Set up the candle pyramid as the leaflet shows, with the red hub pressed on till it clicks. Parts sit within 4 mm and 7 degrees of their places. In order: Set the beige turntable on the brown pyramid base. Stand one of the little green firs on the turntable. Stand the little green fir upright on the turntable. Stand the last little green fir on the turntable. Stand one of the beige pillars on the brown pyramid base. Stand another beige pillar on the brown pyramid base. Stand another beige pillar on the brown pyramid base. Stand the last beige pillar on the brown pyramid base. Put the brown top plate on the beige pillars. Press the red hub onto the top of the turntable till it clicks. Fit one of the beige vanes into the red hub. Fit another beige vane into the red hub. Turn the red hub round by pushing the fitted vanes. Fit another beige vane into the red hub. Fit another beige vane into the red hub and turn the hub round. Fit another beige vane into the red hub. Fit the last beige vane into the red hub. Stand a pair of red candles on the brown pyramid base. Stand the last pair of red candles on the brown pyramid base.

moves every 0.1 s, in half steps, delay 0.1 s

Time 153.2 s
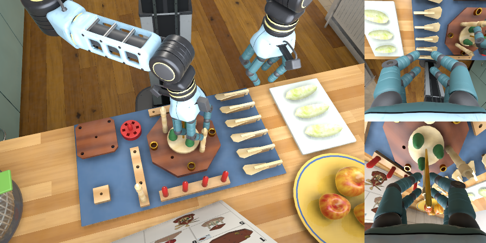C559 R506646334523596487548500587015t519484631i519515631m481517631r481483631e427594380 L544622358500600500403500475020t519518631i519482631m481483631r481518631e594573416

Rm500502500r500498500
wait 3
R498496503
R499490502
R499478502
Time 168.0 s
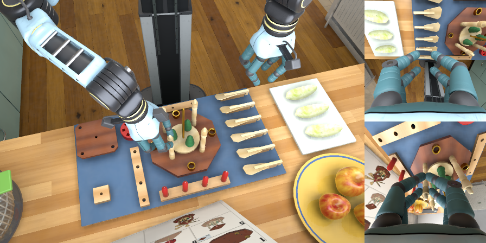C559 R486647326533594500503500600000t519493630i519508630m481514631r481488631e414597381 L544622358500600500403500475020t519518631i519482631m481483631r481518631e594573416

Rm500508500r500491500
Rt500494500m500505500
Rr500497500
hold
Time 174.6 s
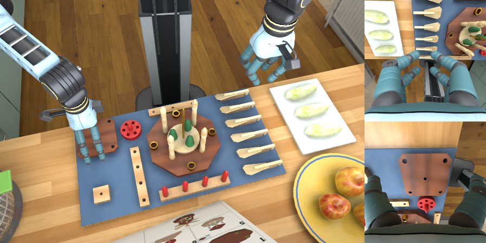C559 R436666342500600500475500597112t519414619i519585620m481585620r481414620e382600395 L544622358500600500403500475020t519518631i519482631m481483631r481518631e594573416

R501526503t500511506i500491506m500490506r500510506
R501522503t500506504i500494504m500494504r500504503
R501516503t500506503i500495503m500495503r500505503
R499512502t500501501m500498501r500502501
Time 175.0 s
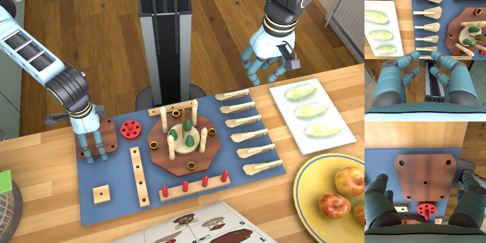C559 R436671342499600499475500597112t519424625i519575626m481575626r481424625e383602395 L544622358500600500403500475020t519518631i519482631m481483631r481518631e594573416

R499508502t500504502i500492504m500493503r500508504
Rt499500500i500497501m500498501r500502501
Rt500504502i500492503m500493503r500507503
Rt499500500i500499500m500501500r500500501
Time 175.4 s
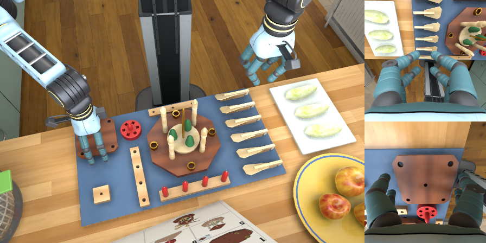C559 R436672342499600499475501597112t519427627i519570629m481570628r481428627e383602395 L544622358500600500403500475020t519518631i519482631m481483631r481518631e594573416

Rt500503502i500495502m500496502r500505502
Rt500499500i500505498m500503499r500498499
Rm500503499r500498499
hold
hold
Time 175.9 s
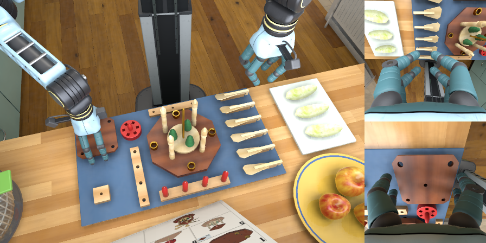C559 R436673342499600499475501597112t518428628i519569629m481570629r481430628e383602395 L544622358500600500403500475020t519518631i519482631m481483631r481518631e594573416

Rt500501501i500501500m500499501
R501500503t500505502i500494502m500493503r500505502
R500500504t500503502i500497502m500497502r500503502
R500502504t500504501i500495502m500495502r500505502
R500504504t500500501i500500501m500501500r500501501
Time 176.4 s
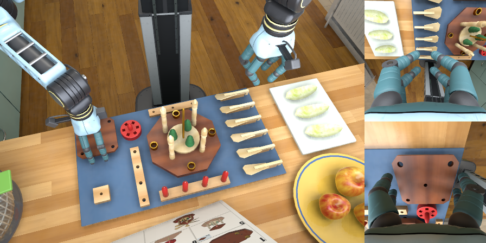C559 R436673342499600499475501597112t518431629i519569629m481568630r481431629e383602395 L544622358500600500403500475020t519518631i519482631m481483631r481518631e594573416

hold
Rt500499500i500501500
hold
Rt500501500i500499500m500499500r500501500
R498500503
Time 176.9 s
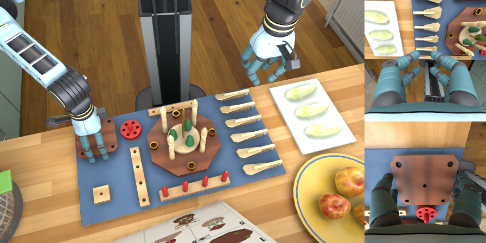C559 R436673342499600499475501597112t518432630i519568630m481568630r481432630e383603395 L544622358500600500403500475020t519518631i519482631m481483631r481518631e594573416

hold
Rt500501500
hold
Rt500505501i500497501m500496501r500508501
Rt500503501
Rt500507501m500496501r500508501
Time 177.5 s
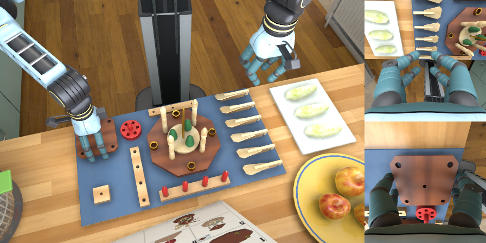C559 R436673342499600499475501597112t518435631i519567630m481566630r481436630e383603395 L544622358500600500403500475020t519518631i519482631m481483631r481518631e594573416

Rt500506501i500493501m500498501r500501501
Rt500504500i500498501
Rt500502501i500492503m500491503r500508502
Rt500506502i500487504m500485504r500516503
Rt500508503i500483504m500482504r500518503
Rt500509503i500485504m500484504
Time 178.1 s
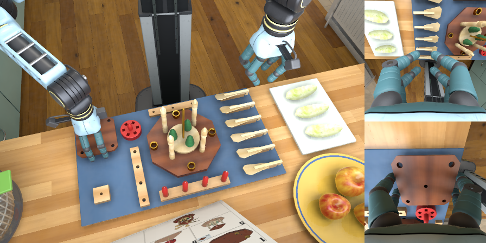C559 R436673342499600499475500597110t518438631i519564631m481564631r481439631e383603395 L544622358500600500403500475020t519518631i519482631m481483631r481518631e594573416

Rr500516503
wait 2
R501496503
R501492503
R499482502
R499474502
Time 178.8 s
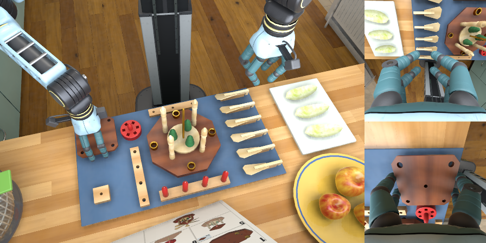C559 R436673342499600499475501597109t518438632i519564631m481564631r481439631e383603395 L544622358500600500403500475020t519518631i519482631m481483631r481518631e594573416

R499464502e498482496
R502460501
R502464501
R501472503
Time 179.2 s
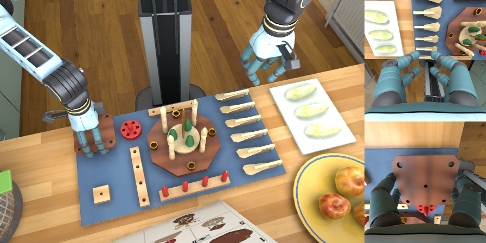C559 R436667342499600499475501597109t518438632i519564631m481564631r481439631e382600395 L544622358500600500403500475020t519518631i519482631m481483631r481518631e594574416

hold
R501492503
hold
hold
hold
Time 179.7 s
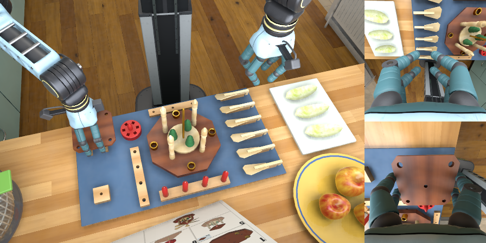C559 R436664342499600499475501597109t518438632i519564631m481564631r481439631e382599395 L543622358500600500403500475020t519518631i519482631m481483631r481518631e594574416

R501494503
R501490503
R503480502
R504470500
R507456500
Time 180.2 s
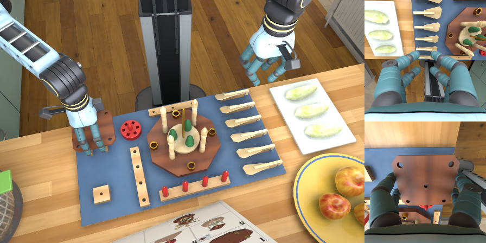C559 R436663342499600499475501597109t518438632i519564631m481564631r481439631e382598395 L543622358500600500403500475020t519518631i519482631m481483631r481518631e594574416

R510444499
R514436500
R521434501
R531434500
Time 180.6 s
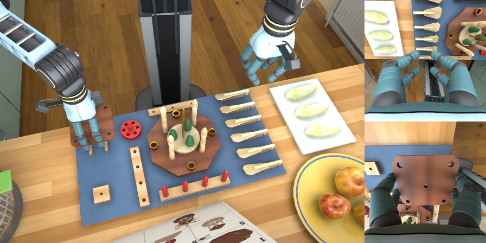C559 R438654342499600499475501597109t518438632i519564631m481564631r481439631e382595394 L543622358500600500403500475020t519518631i519482631m481483631r481518631e594574416

R540436499
R552438500
R560442498
R564444495
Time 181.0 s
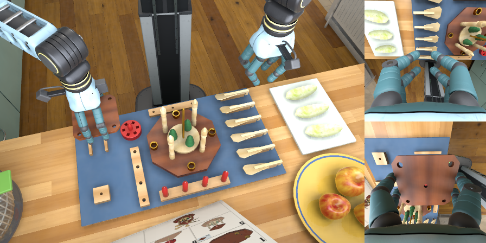C559 R444643342499600499475501597109t518438632i519564631m481564631r481439631e387592391 L543622358501600500403500475020t519518631i519482631m481483631r481518631e594574416

R566446497
R569450499
R568452500
R570458501
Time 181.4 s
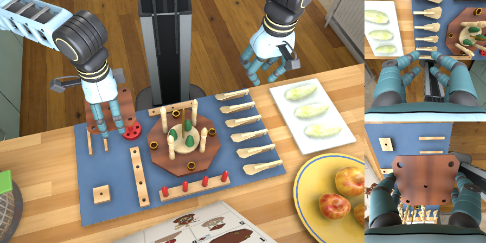C559 R456634340499600499475500597109t518438632i519564631m481564631r481439631e396588386 L544622358500600500403500475020t519518631i519482631m481483631r481518631e594574416

R569464499
R572472498
R570480497
R569490499
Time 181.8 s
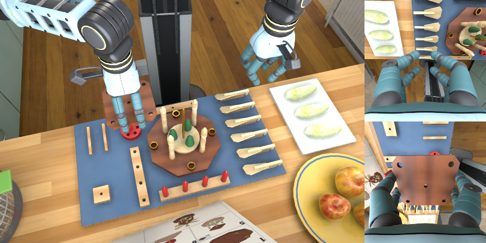C559 R469627340499600500475500597109t518438632i519564631m481564631r481439631e407585382 L544622358500600500403500475020t519518631i519482631m481483631r481518631e594574416

R568498500
R568502500
R568500500
R565500498
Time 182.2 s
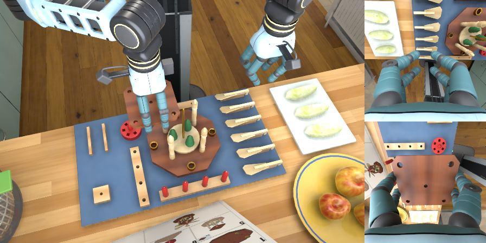C559 R481626339499600500475500597109t518438632i519564631m481564631r481439631e419583380 L544622358500600500403500475020t519518631i519482631m481483631r481518631e594574416

R561500501
R552502500
R544502502
R532504501
